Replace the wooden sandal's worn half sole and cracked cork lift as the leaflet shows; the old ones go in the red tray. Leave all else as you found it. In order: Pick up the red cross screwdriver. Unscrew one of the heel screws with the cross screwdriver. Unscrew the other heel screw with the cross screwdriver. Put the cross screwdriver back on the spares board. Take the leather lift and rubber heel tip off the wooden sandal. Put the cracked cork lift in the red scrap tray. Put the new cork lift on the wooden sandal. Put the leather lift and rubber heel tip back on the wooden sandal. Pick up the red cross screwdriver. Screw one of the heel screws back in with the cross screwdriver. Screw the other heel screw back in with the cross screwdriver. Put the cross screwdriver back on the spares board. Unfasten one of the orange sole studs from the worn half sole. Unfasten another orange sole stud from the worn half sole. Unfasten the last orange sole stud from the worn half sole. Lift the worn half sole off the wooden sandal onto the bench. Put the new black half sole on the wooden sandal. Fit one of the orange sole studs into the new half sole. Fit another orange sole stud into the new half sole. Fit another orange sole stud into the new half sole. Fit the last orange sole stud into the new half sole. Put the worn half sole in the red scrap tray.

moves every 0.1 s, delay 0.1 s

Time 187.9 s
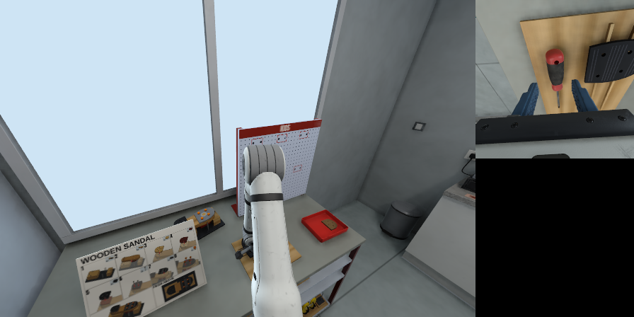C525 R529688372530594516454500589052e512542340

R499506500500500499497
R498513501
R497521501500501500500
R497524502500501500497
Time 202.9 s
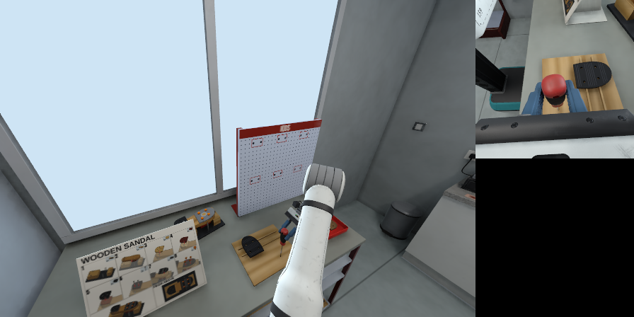C525 R551663385436569466453500588033e556558346

R505505503514500474497
R504504503514500474500
R504503502513500475497
R503503502513500476497
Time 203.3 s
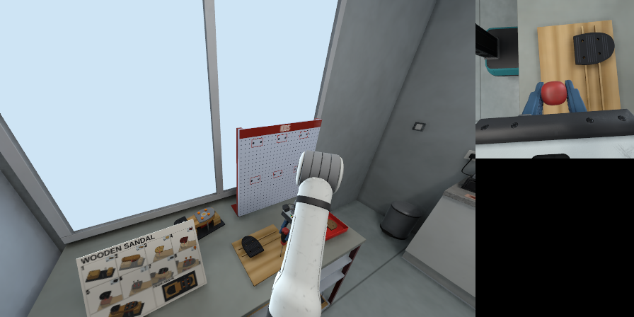C525 R552664386465592482453500588032e545545337

R503502501511500479500
R503502501509500483500
R502501502506500488500
R500501501504500492500
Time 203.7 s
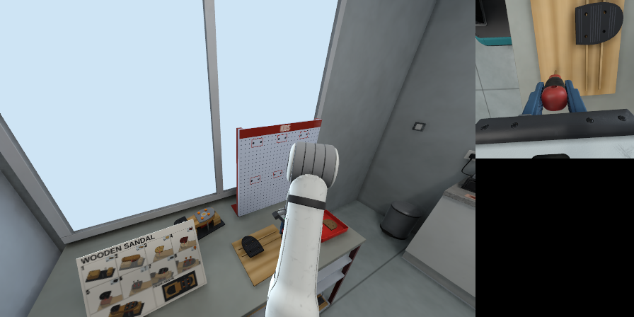C525 R554665386492600496453500588032e537537330

R500500501
hold
R501500501500500500497
hold
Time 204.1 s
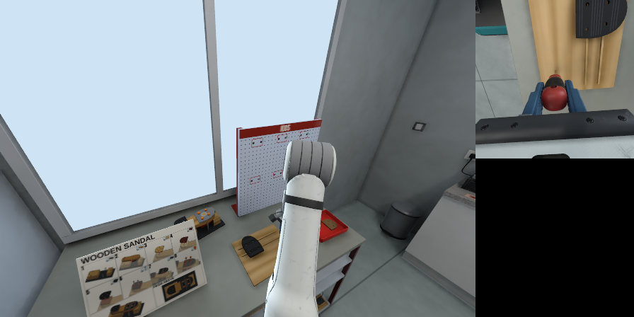C525 R553665386499600500453500588031e535536329

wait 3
R500501500
R500503500
R500500500
hold
hold
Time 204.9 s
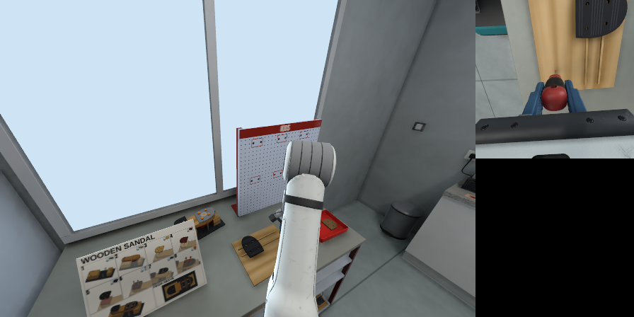C525 R554666386499600500453500588031e535536329

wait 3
R500501499
R501502500
R504502501
R508502504
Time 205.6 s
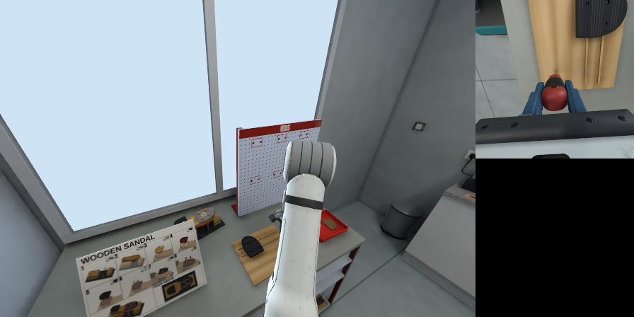C525 R554666386499600500453499588031e535536329

R511502505500500499500
R512502506
R510503505
R509503504
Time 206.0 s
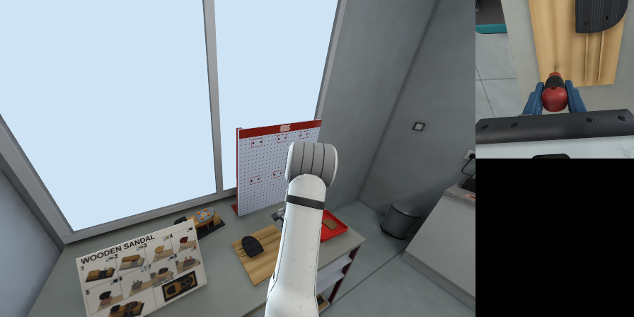C525 R557665388499600500453499588032e537537330

R506503502
hold
hold
hold
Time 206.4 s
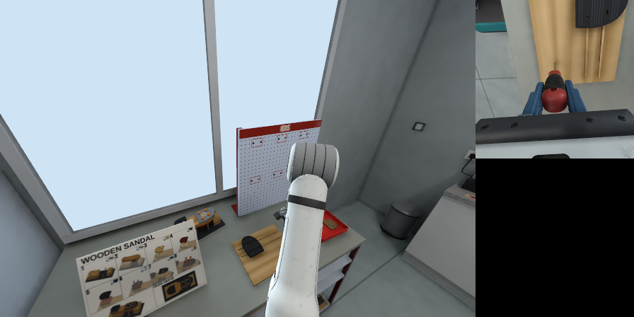C525 R559665389499600500453499588032e538537331

R501503500500501499490
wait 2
R501502500
R501497500
R500490500500499499500
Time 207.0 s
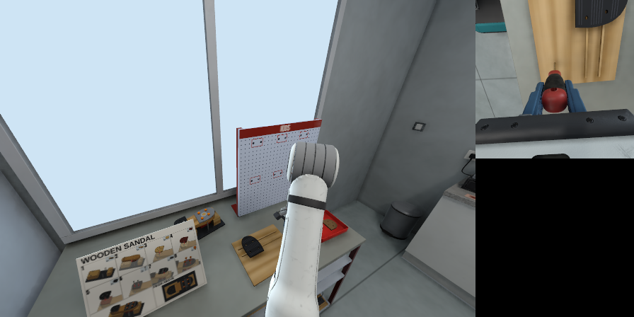C525 R559665389499600500454499589031e538537331

R496476501500498499500
R488466502500497500500
R468469505500496500500
R448479509500494500500
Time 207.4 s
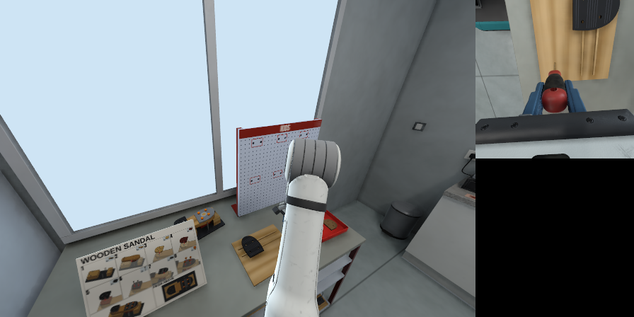C525 R556655390500600500451500587031e535534326

R436486511500493500500
R434488512500492501500
R434488511500491501500
R434488511500491501500
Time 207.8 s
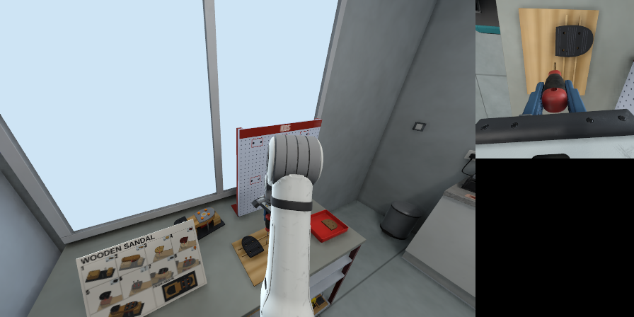C525 R531650394500600500442500582031e524531323

R433488511500491501500
R434488511500490501500
R434488512500490501500
R434489511500490501500
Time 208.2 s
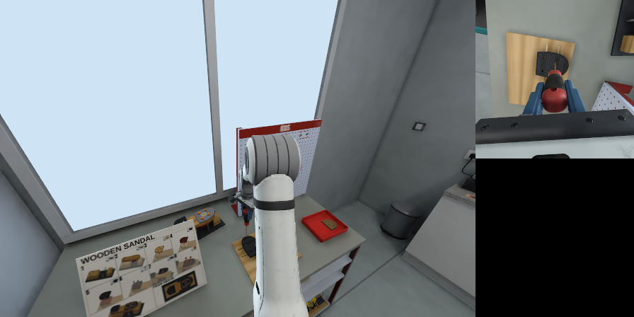C525 R505645398500600500432500573031e513531323

R434489511500490501500
R434488511500489501500
R434488511500489501500
R434489511500490500500
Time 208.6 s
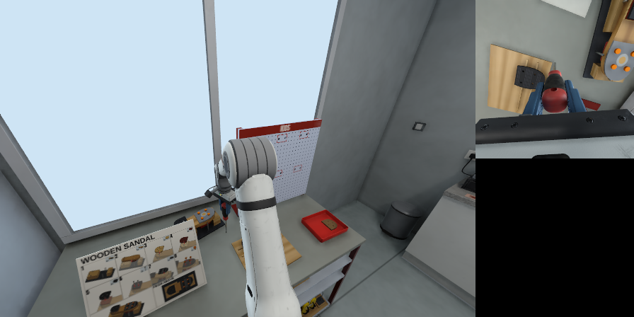C525 R478640402500600500422500562031e503533325

R434489512500490500500
R434488512500491501500
R434488511500491501500
R434488511500491501500
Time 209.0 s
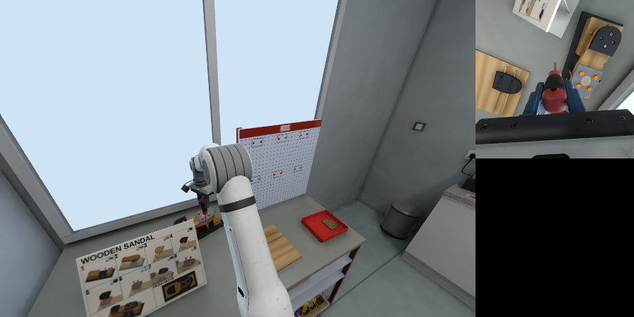C525 R451635407500600500414500552031e491539330

R434489511500492500500
R436490511500493500500
R442493510500495501500
R450494508500496501500
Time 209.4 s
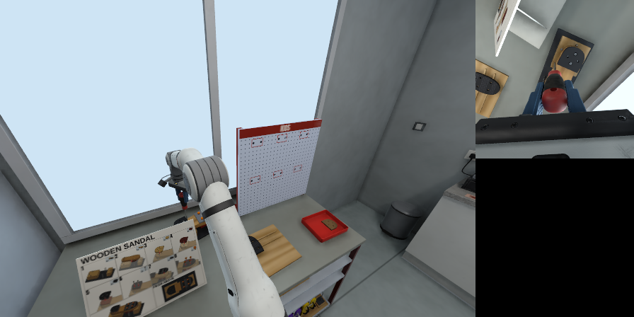C525 R425631411501600499409501542031e477549335

R464496506500497501500
R477497504
R490499502
R497499500
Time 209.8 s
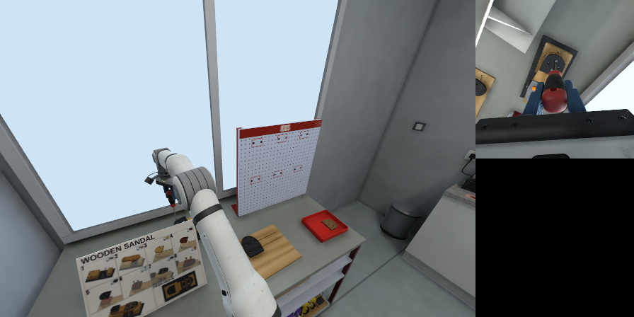C525 R412630413500600499408500539031e468560340

hold
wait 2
R501502501500504500500
R501504501500511500500
R501509502500520500500
